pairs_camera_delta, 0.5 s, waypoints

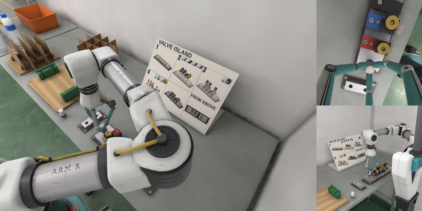R -226 80 726, -2 66 75, -82 42 -39, 17, tips 0 -12 199, 12 8 199, -15 9 199. Base. Camera 696, 2 -66 -75

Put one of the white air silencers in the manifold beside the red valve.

position x=+1 y=+3 z=+5 rotation rx=-0.4 ry=-0.6 rz=+1.1 grip=-15 thumb thumb_x=+0 thumb_y=+8 thumb_z=-3 index index_x=-12 index_y=-6 index_z=-4 middle middle_x=+12 middle_y=-7 middle_z=-4 | base forward=-1 left=+0 turn_left=+0.0
